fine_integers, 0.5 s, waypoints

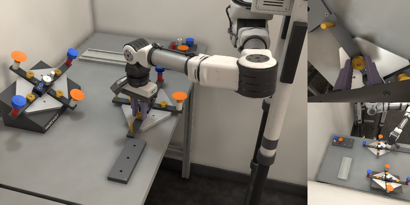R 536 232 900, 0 0 -100, 95 -31 0, 25. Base. Camera 214 1105 1573, 25 -79 -56, -96 -29 -1
53582,23207,89982,25437,18409,-78,2460,0,0,0

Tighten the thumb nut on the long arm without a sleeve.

53582,23207,89982,31307,2449,-71,49,-17,12,3
